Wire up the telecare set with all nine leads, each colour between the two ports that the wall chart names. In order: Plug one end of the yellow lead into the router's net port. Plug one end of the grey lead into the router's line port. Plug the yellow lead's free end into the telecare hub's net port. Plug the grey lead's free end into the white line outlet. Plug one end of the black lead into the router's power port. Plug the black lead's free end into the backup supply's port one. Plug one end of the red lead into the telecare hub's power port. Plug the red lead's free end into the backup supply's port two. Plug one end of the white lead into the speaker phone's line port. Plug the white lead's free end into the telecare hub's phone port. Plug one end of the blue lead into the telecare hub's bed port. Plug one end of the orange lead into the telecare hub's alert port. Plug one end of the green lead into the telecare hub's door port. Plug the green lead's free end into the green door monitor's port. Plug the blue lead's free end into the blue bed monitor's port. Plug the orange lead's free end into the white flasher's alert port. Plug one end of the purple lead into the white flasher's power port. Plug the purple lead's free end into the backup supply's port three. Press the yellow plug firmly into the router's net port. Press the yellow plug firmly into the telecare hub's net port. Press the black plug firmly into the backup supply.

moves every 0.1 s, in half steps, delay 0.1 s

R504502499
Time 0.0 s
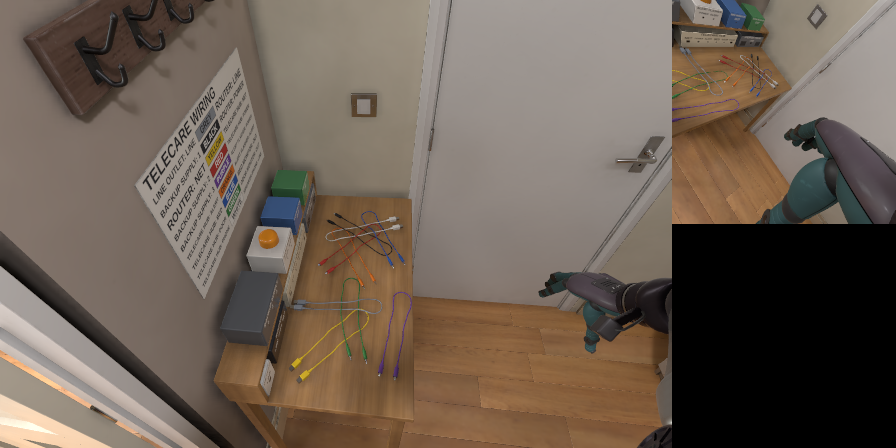C547 R592665335500600500471500596096t515488623i521606624m504606625r487607622l472604602e551573253

B499497503
B498491513
B496481526
R507502498 B493472540
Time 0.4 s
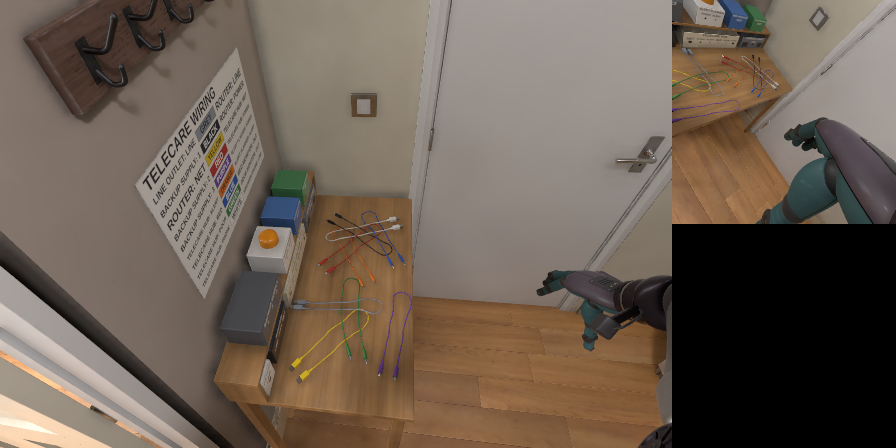C547 R592665336500600500469500595096t515488623i521606624m504606625r487607622l472604602e553573253

B492463552
B491457562
B491451569
B491448574
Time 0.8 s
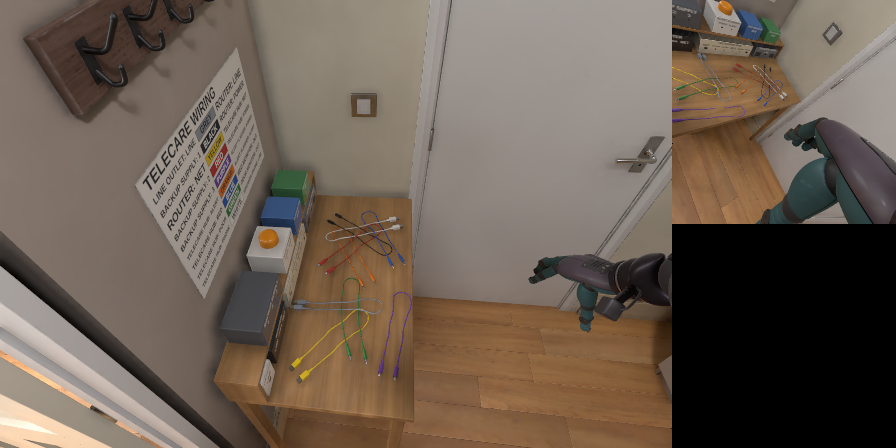C547 R592665346500600500454500589096t515488623i521606624m504606625r487607622l472604602e565573256

B491445577
B491444579
B490446577
B490451571
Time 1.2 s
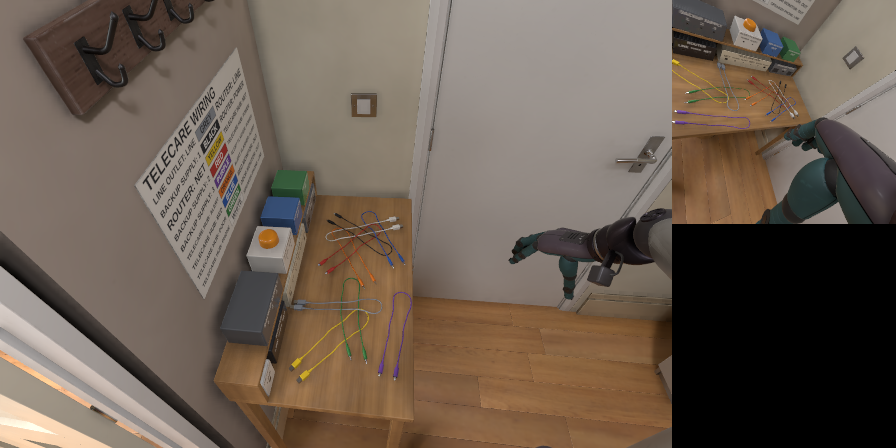C547 R589665360500600499435500576096t515488623i521606624m504606625r487607622l472604602e580573264

B491456563
B493462554
B495470543
B496479531
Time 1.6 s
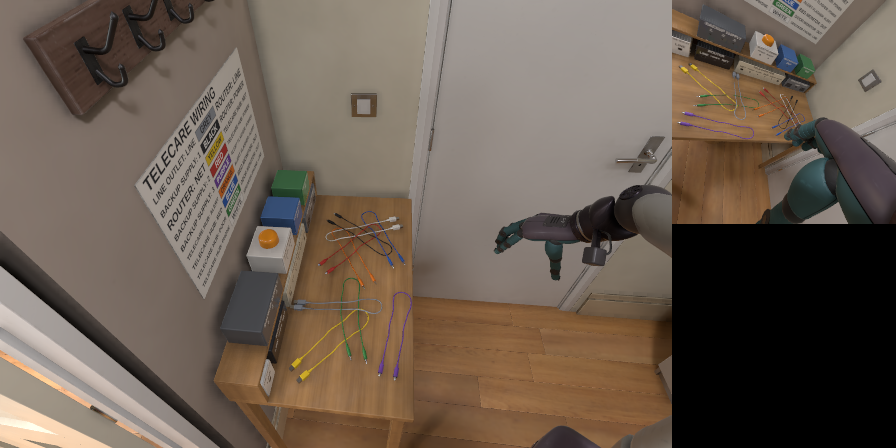C547 R584665369500600499423500563096t515488623i521606624m504606625r487607622l472604602e593573274

B497489517
B499495506
B501494503
B504488506
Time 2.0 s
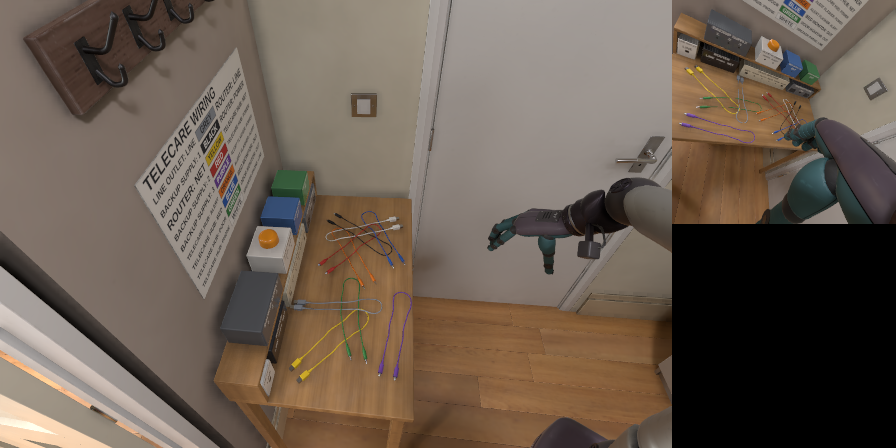C547 R582665371500600500420500560096t515488623i521606624m504606625r487607622l472604602e596573277

B506480510
B508472513
B509465516
B511459520
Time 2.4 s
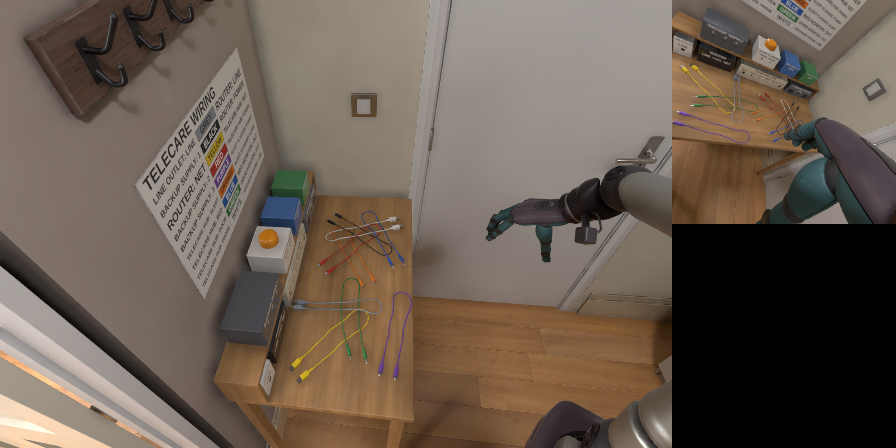C547 R584665380500600499418500557096t515488623i521606624m504606625r487607622l472604602e599573285

B514454524
B516449526
B517444528
B518439531
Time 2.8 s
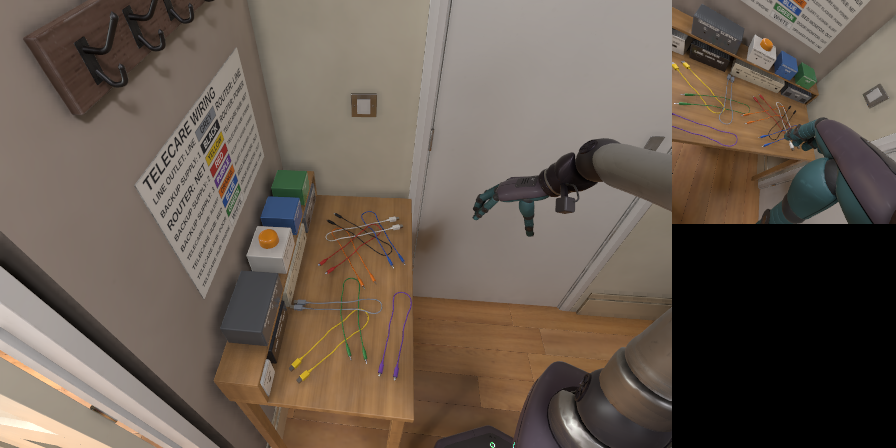C547 R580665398500600500414500551096t515488623i521606624m504606625r487607622l472604602e603573303

B519436533
B520433534
B521431535
B521430536
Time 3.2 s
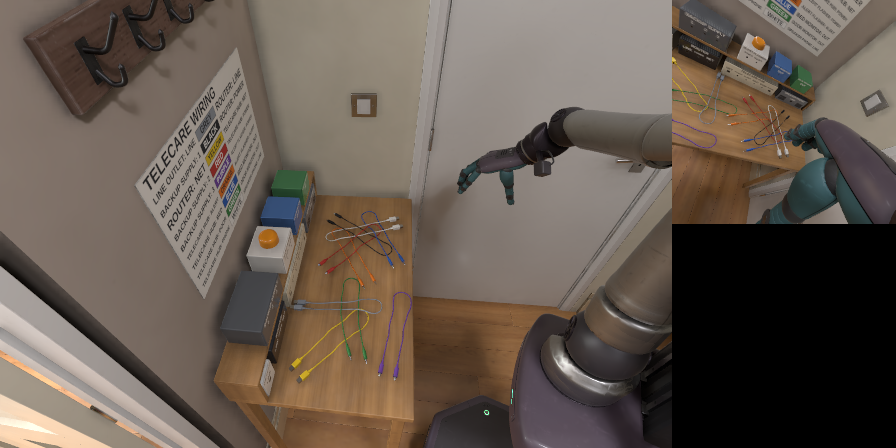C547 R577665423500600500410500543096t515488623i521606624m504606625r487607622l472604602e608573330

B521429536
B521430535
B522430535
B522431534
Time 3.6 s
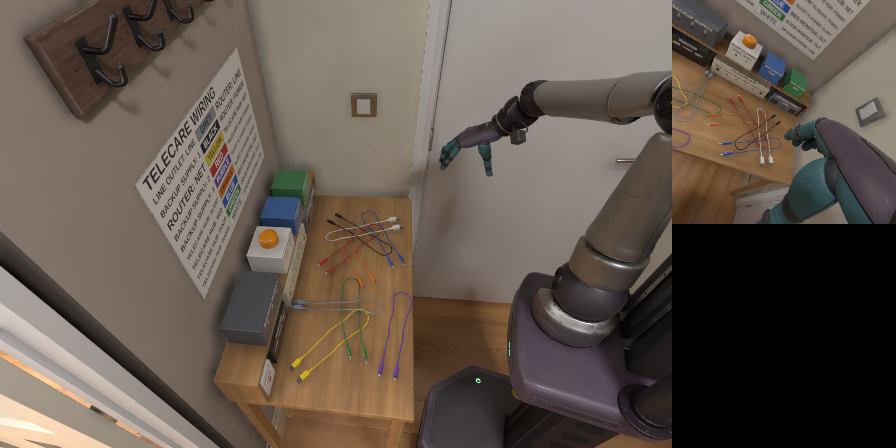C547 R570665448500600500406500533096t515488623i521606624m504606625r487607622l472604602e611573362

B520433534
B519437532
B518441530
B516446527
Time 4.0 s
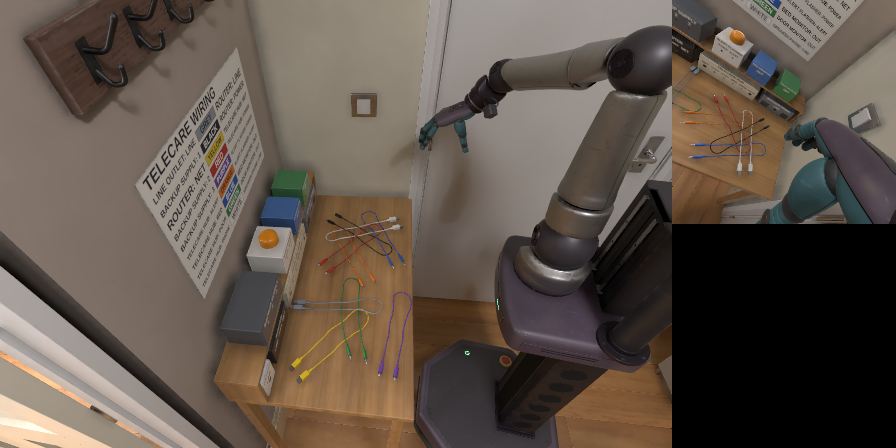C547 R560665473500600500403500524096t515488623i521606624m504606625r487607622l472604602e610573391

B514451525
B513456522
B511461519
B509468516
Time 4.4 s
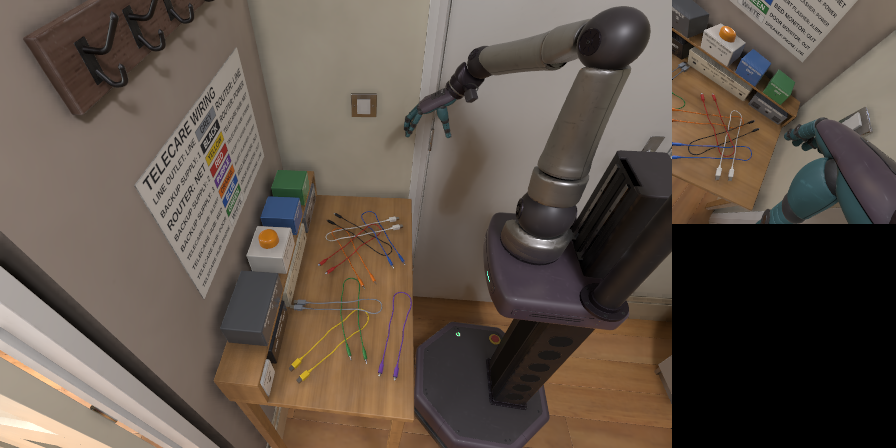C547 R552665489500600500401500517096t515488623i521606624m504606625r487607622l472604602e607573412

B507475513
B505482509
B503490506
hold
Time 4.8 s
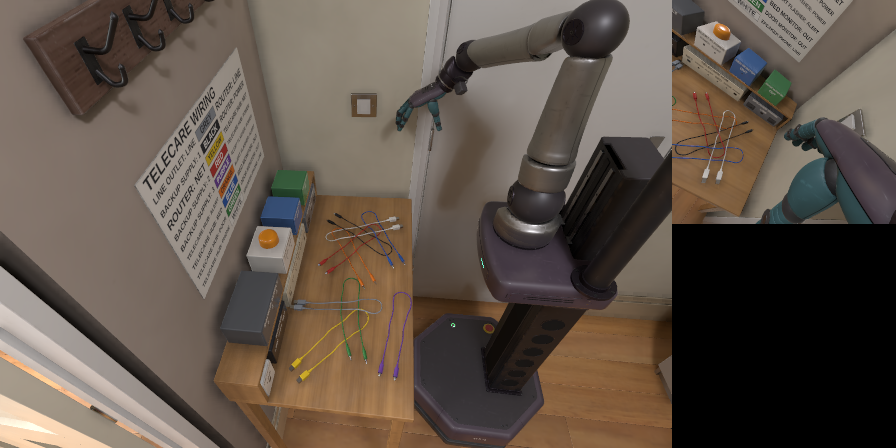C547 R548665497500600500401500513096t515488623i521606624m504606625r487607622l472604602e605573423

hold
hold
hold
hold
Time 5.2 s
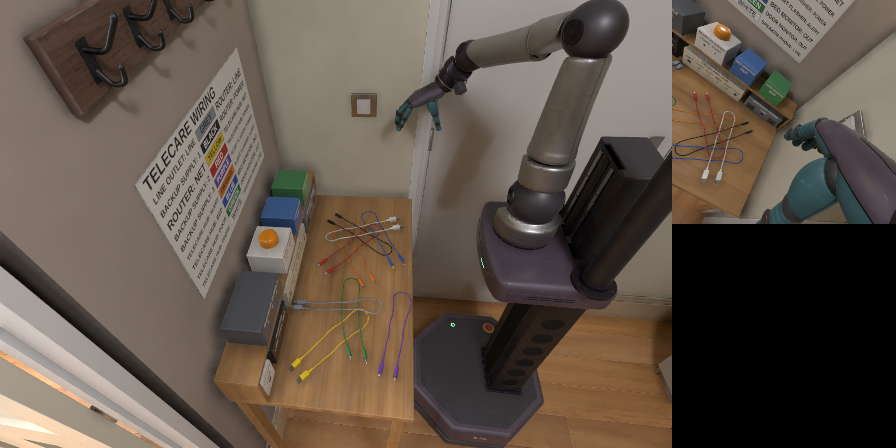C547 R547665497500600500401500513096t515488623i521606624m504606625r487607622l472604602e605573424

R500502500
R501512499e500512500
R501528499e500528500
R501546499e501544501
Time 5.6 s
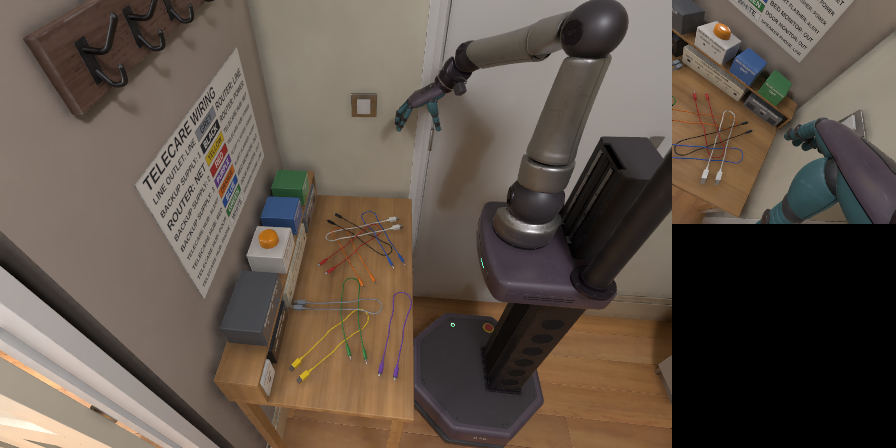C547 R547666497500600500401500513096t515488623i521606624m504606625r487607622l472604602e605573424

R500560500e500552506
R500562500e500554506
R500558500e500554503
R501554499e500554500
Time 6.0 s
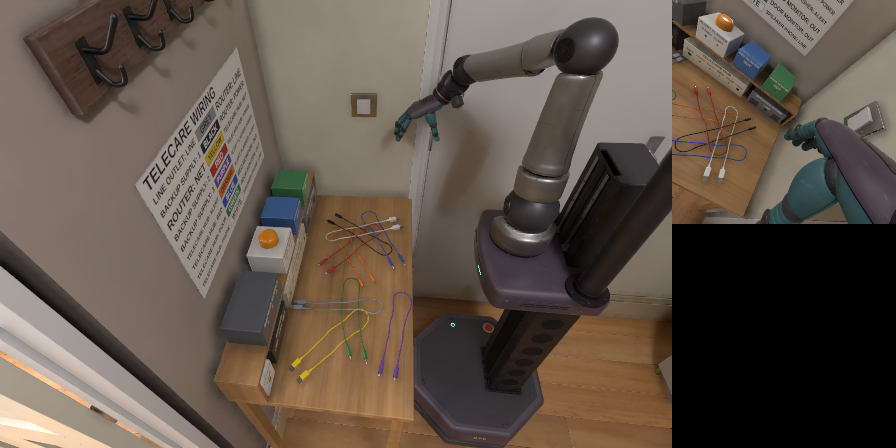C547 R547676497500600500401500513096t515488623i521606624m504606625r487607622l472604602e605581425

R501552499e500554497
R501544499e498554493
Re498540493
hold
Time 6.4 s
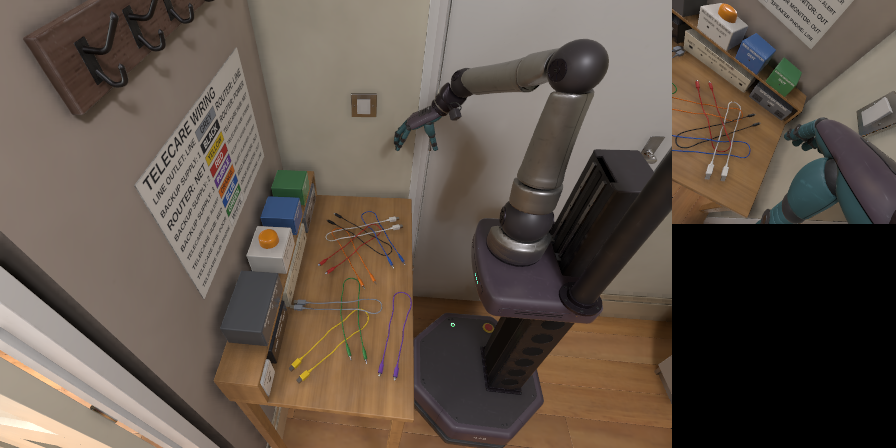C547 R548684497500600500401500513096t515488623i521606624m504606625r487607622l472604602e605590425

hold
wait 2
Ri499500500m500496500
Ri497500500m500476497r500484501l500495502
Ri496500500m501450480r500456492l502471507
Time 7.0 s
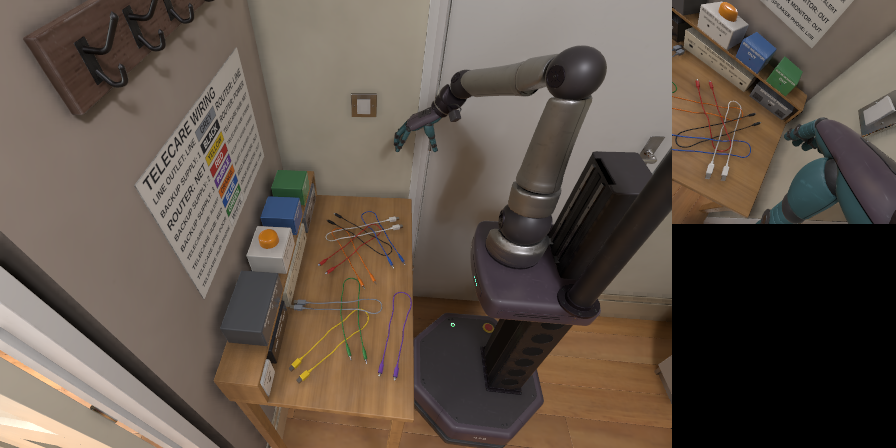C547 R548685497500600500401500513096t515488623i521606624m504605625r487607622l472604602e605593424

Ri495500500m502446456r502438465l506442491
Rm502466457r503453448l507442463
Rm501488474r502479458l505468455
Rl501493470
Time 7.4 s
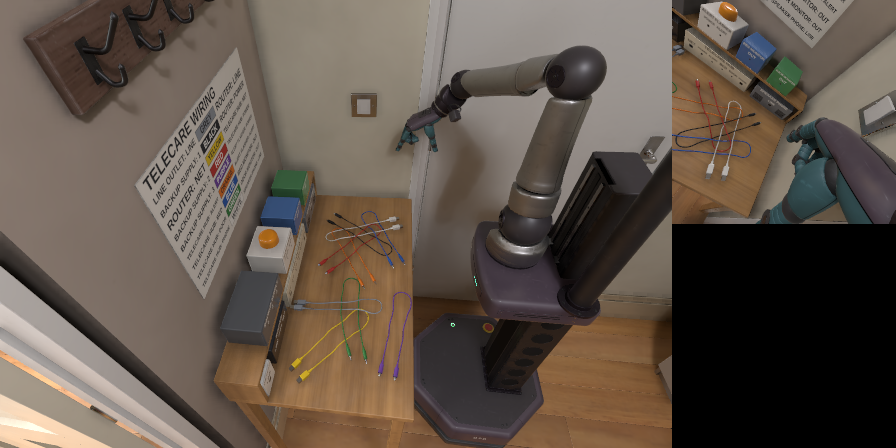C547 R548685497500600500401500513072t515488623i516605624m506546586r489543589l478545593e605593424

Rm500499495l500501487
Rr500500498
Rr500500498l500501497
R496504490t500510502i500484502r500501497l500500499
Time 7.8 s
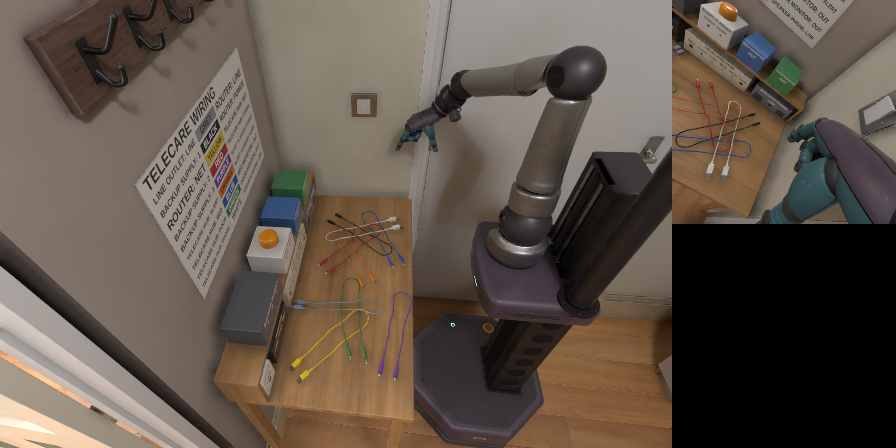C547 R548685497500600500401500513072t515488623i515605624m506544575r490539569l479539561e605593424

R484514473t500512502i500483502
R466526445t500513501i500485501
R445540416497504500500t500510500i500489500
R429550392493508502500t500509500i500489500
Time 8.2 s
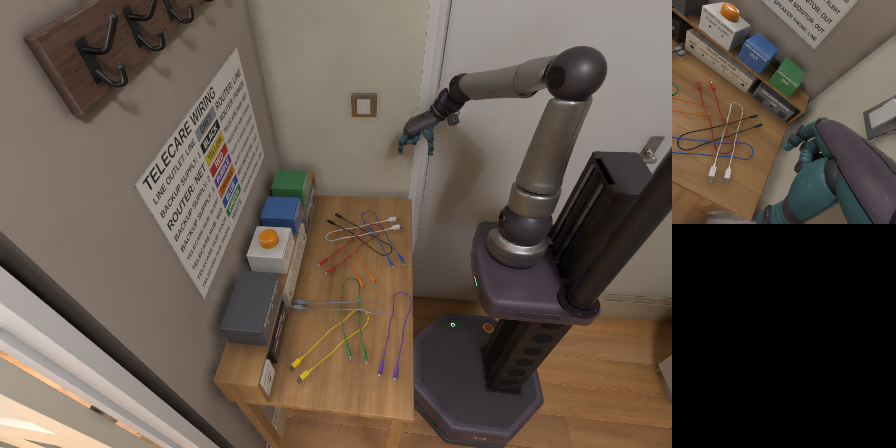C547 R545687494500600500401500513051t515500625i515589626m506544574r490540566l478539560e604593423

R420554378490510502500t500510500i500489500
R416556374486512503500t500510500i500489500
R417556373486514503500t500509500
R417556373485516505500t500509500i500494500
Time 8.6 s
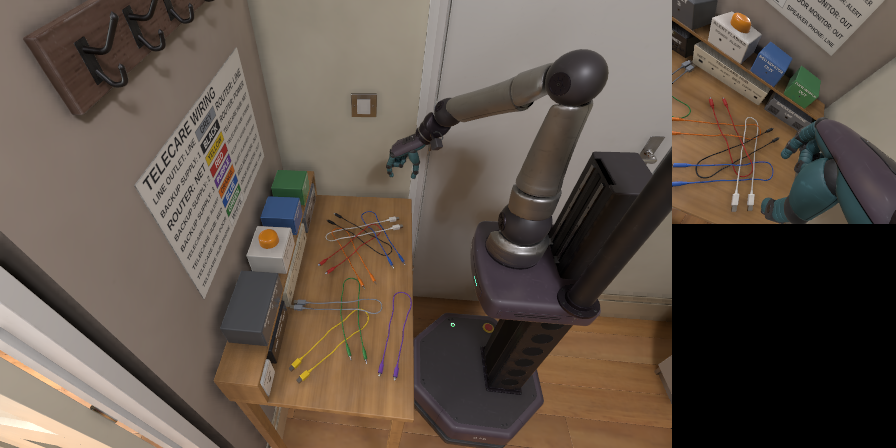C547 R532695475499600495402500518033t515511625i515575626m506543574r490540566l478539560e602592418

R417556373485516505500t500509500i500495500
R417556373485516505500t500501499i500495499
R417554376483518506500t501512497i502485496m500500498r500500498l501501498
R418554374483518506500t500503499i500497499m500501500r500500499l501500500
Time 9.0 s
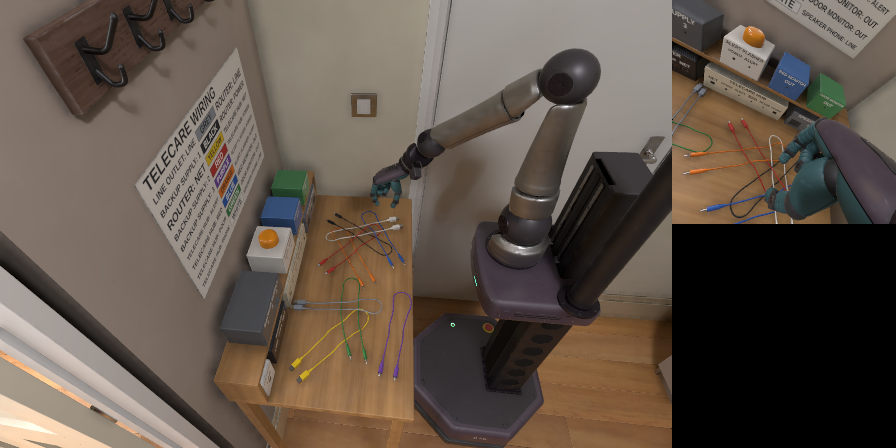C547 R518705453497599486404500527020t515521625i515568626m506543574r490540566l478539560e599593421

R418554374483518506500t501512498i501492498m500500499r500500498l500500499
R417556373482518507500t499499501i498508502m500500501r500500501l500500501e426550626
R416556374482518507500t500502500i499500500e405572639
R414554376482520510500t499496501i499507501
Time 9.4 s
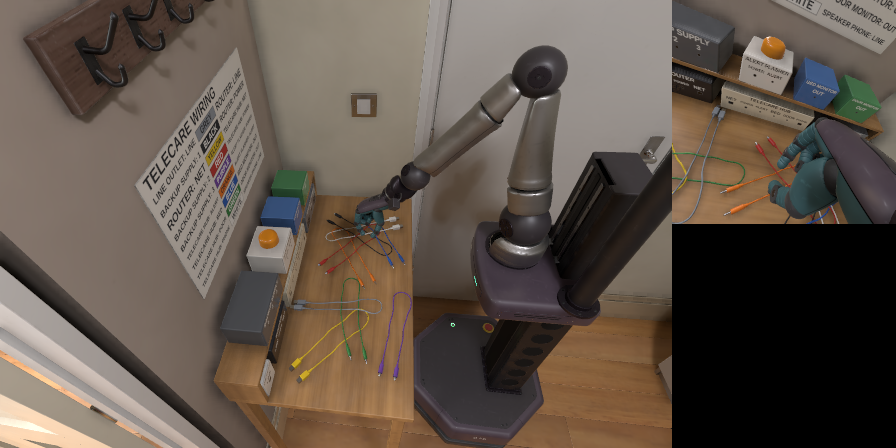C547 R504715431492597477407501537007t516530623i516561624m506544573r490540565l479539559e590597436

R417552376482520510500i500504501
R420556376483520512500
R419558377483520512500
R418562374483522512500e339626511
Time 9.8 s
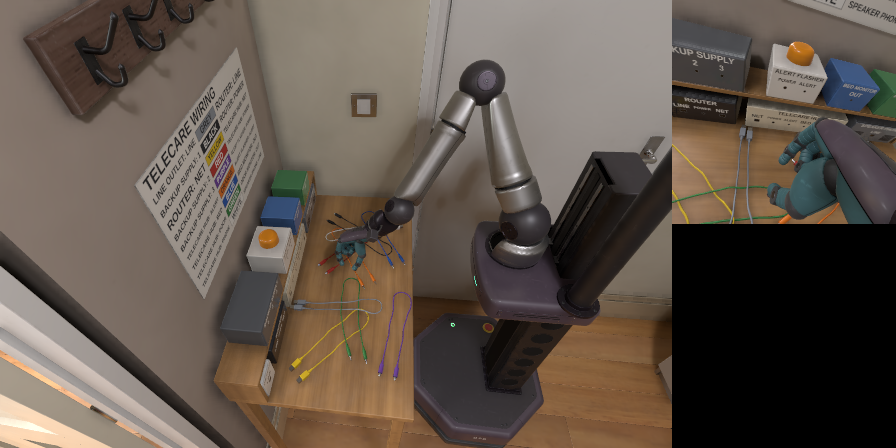C547 R489724410484593468412501547014t515526624i515568625m506544574r490540566l479539560e569613455

R418562374483522512500e346628484
R421564374482522513500
R424568377483522514500
R426572381483520514500
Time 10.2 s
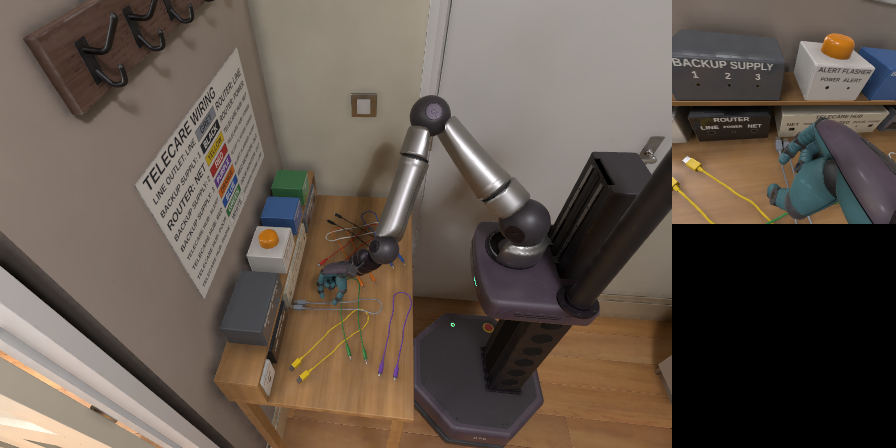C547 R474734389474588461418501557015t515526624i515568626m506544574r490540566l479539560e543634455

R427578385485520513500e395626416
R436578402488518513500e416618420
R452570426e441596432
R468552455
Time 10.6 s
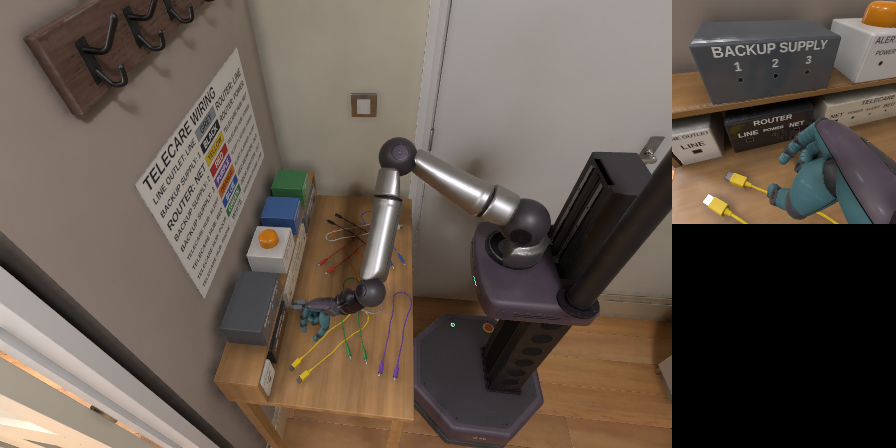C547 R461747369463582457425501567015t515526624i515568626m506544574r490540566l479539560e525654442

R484528479
hold
hold
hold
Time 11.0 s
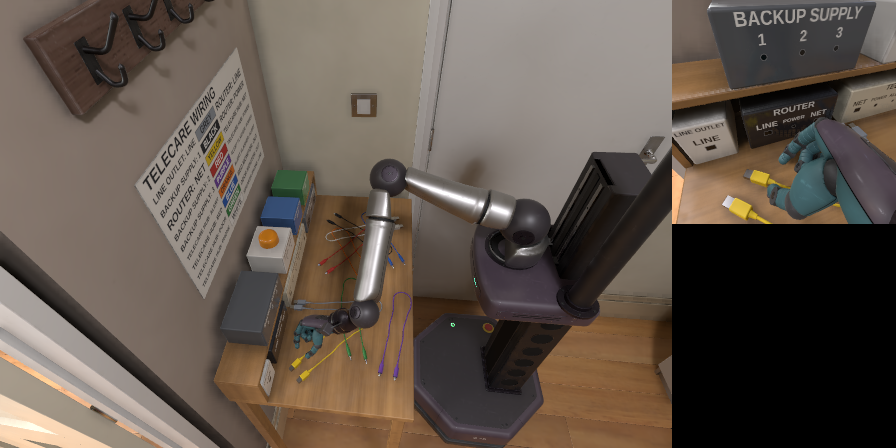C547 R457754363460581457427500568015t515526624i515568626m506544574r490540566l479539560e520662436

hold
hold
hold
R503496503
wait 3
R490514490
R478528482497498500500
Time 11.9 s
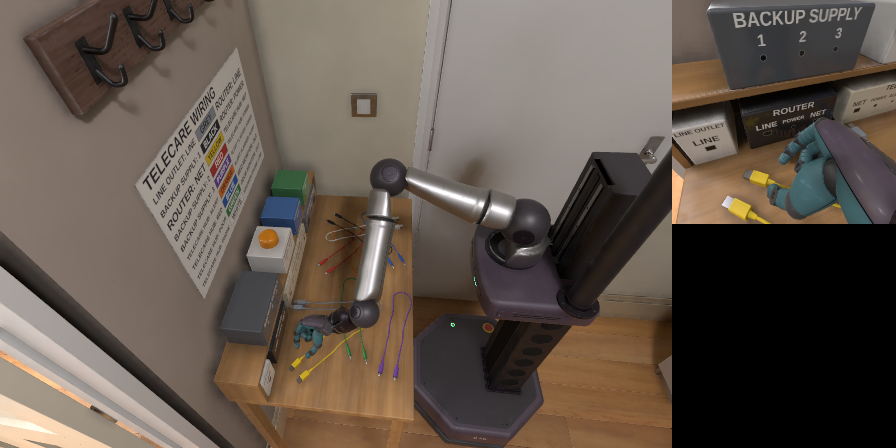C547 R457754363460581457427500568015t515526624i515568626m506544574r490540566l479539560e520662436

R477534478
R484528485
R493514493
hold
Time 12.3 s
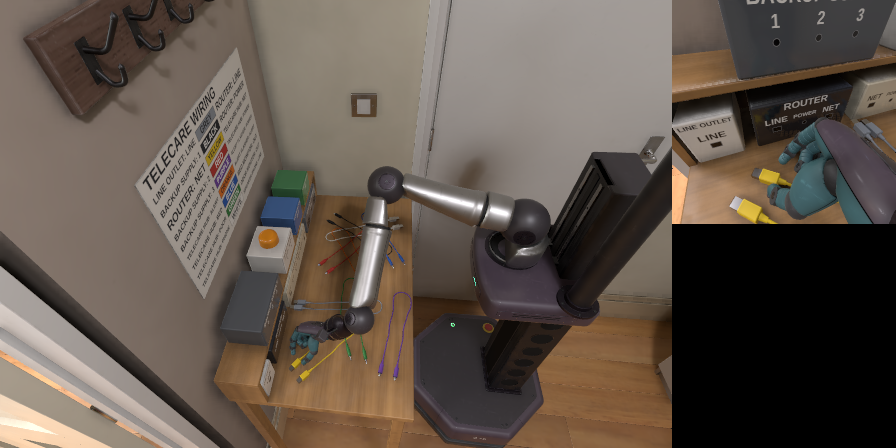C547 R453758360460580456426501568015t515526624i515568626m506544574r490540566l479539560e518667433

hold
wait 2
R500500497
R497502494503500500500
R497504492
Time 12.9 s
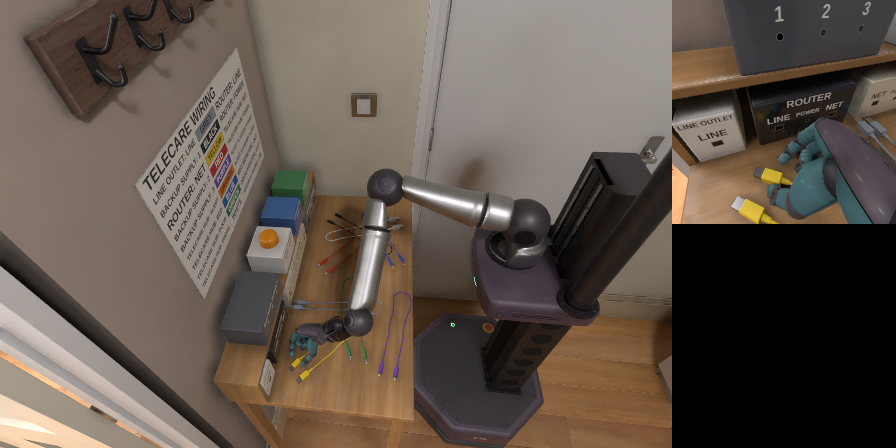C547 R453759360460580456426501568015t515526624i515568626m506544574r490540566l479539560e518667432

R499504496
R501504499
R501504501
R501506501
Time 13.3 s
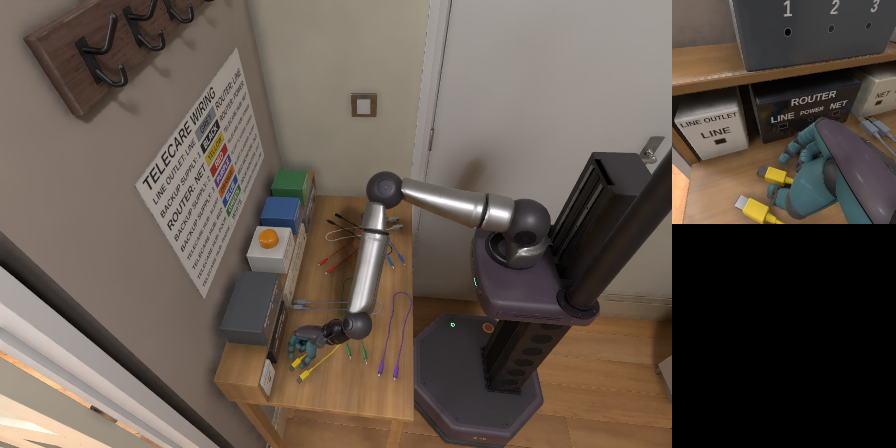C547 R452760359460581457426500568015t515526624i515568626m506544574r490540566l479539560e517668430

R501506501
R503506500
R501498501
hold
Rt499500501i499500500
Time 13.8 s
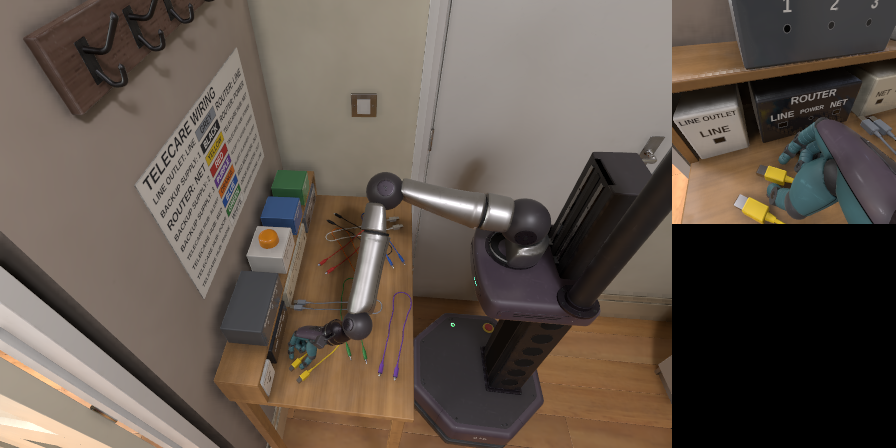C547 R452761359460581457426500568015t516526624i516568626m506544574r490540566l479539560e517669430

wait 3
R501500499t499500500
R504500499499500501500t499506500i500494500
hold
Rt500506500i501493500
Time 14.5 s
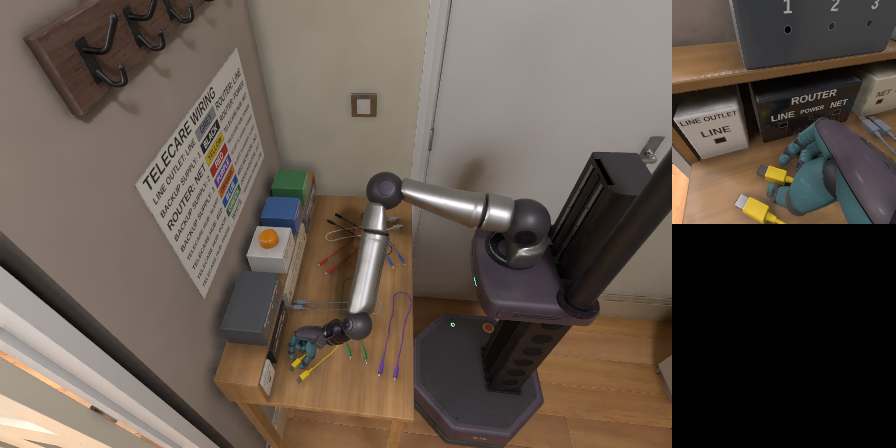C547 R452761358460581456426500568011t515528625i515565626m506544574r490540566l479539560e517668430

Rt500507499i501493499
Rt499507499i501494500
Rt499502499i500497500
Rt500506498i501494498m500500499r500500499l500500499
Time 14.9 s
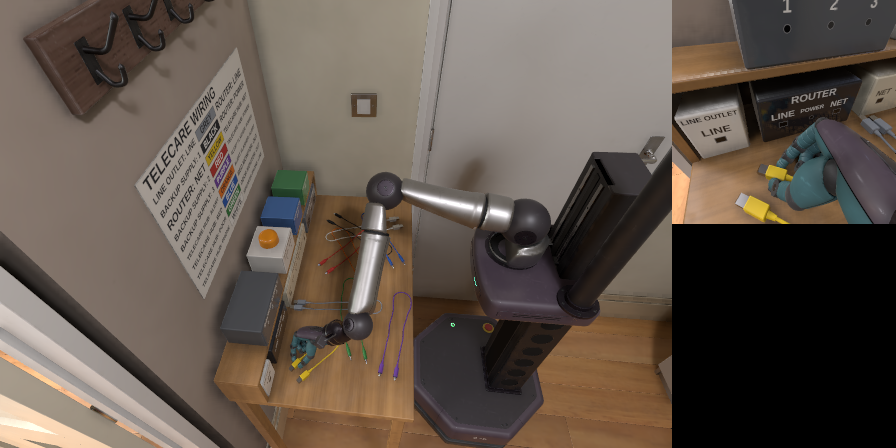C547 R452761358460581456426500568004t516533625i516560626m506544574r490540566l479539560e517669430

Rt500512496i502489495m500500497r500500497l500500497
R501498501t500514495i502488495l501500497
Rt500509498i501493498m500500497r500500497
Rt500506498i501495498m500500497r500500497l501501498
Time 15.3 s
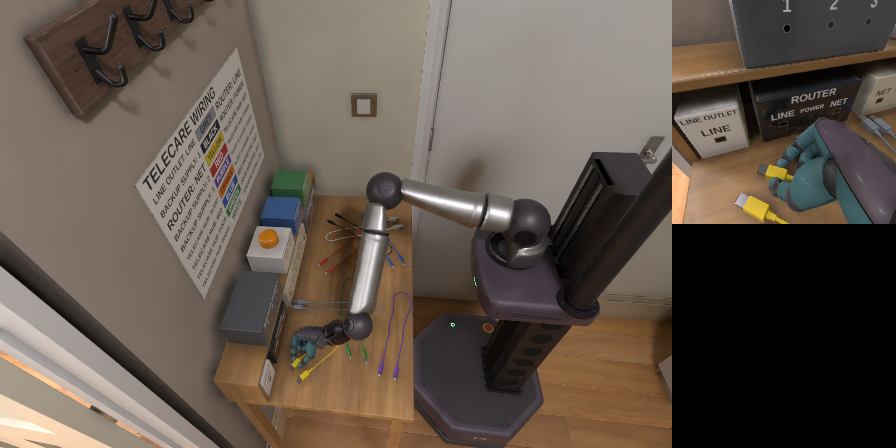C547 R452761358460581456426500568002t516534624i516558625m506544571r490540563l479539557e517669430

Ri501494498m500500497l500500498
Rm500500497r500500497l500500498
Rm500500497r500501498l500500498
hold
R507490501t500508498i500493498m500500498r500501499l500501499
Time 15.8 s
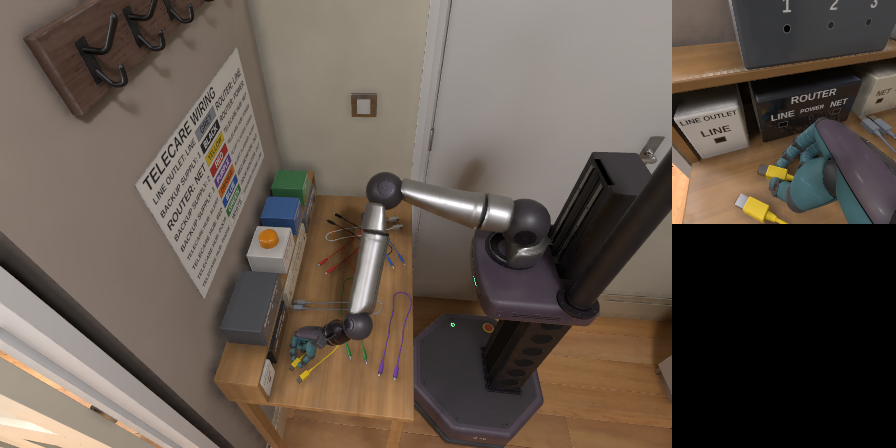C547 R452761358460581456426500568003t516533624i516559625m506544567r490540560l479540554e517669430

R517476503i501493498m500501498r500501498l500501499
R530456507500506500500l500501499
R541434518499518499500i501492498m500500498r500501498l500501499
R546434530499536499500
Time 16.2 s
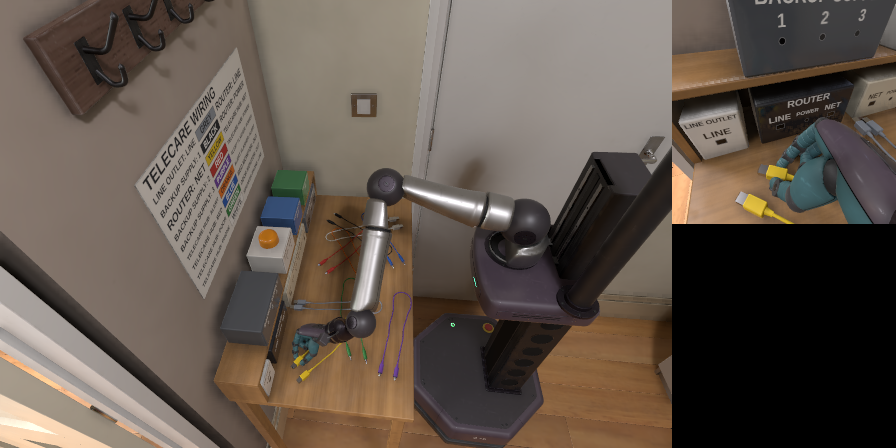C547 R455757359459581457427500569003t515534624i516559625m506545565r490541558l478541553e518666431

R543454544499554499500t501508498i501491497m500500499r500501499l500500499e501482493
R532480553499568499500t502510497i502490496
R520496560497574497500t502512497i502488496
R505500564497578497500t501514496i502487496m500500499r499501499
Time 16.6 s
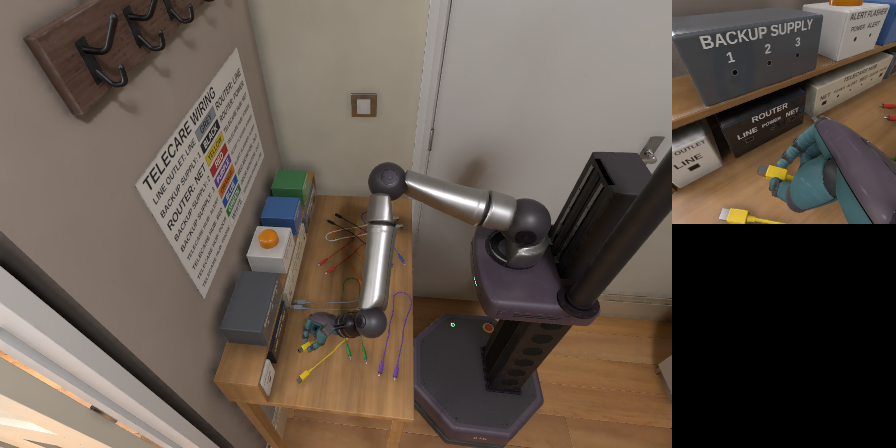C547 R461749366449580470452502588003t516533624i516558625m506545564r490542557l478541552e519661431

R498500565499578499500t501516495i502486495l501501499
R486504567499578499500t502517494i503483493
R474512570497574500500t501514496i502486495e488548478
R464520563497560500500t501512496i502488496
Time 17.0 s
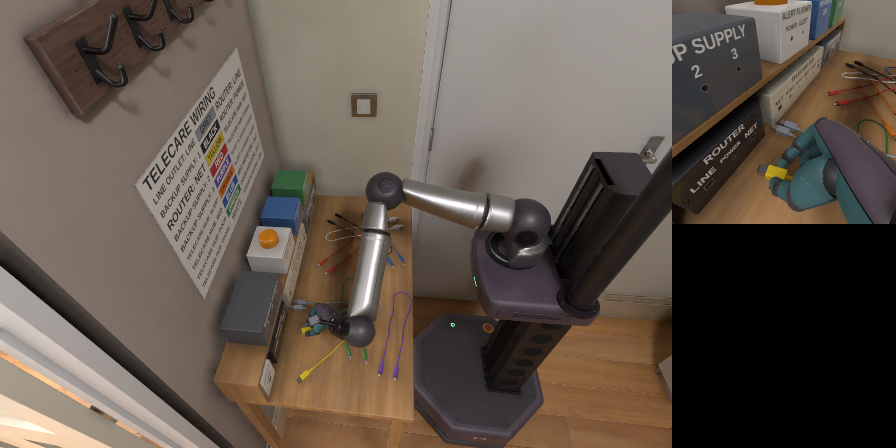C547 R460750378441581494494504600002t516534624i516558625m507545563r490543556l478542551e517665426

R461524549t501507498i501493498
R468520530
R480510515500504500500
Rm500500501l500499501
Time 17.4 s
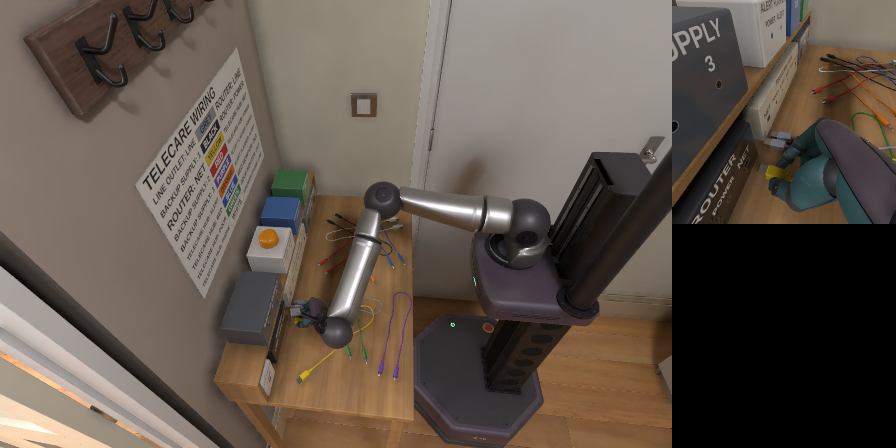C547 R454754386441581505515505599003t516533624i516559625m507545563r490543556l478542551e516672425

R500500503
hold
hold
hold
hold
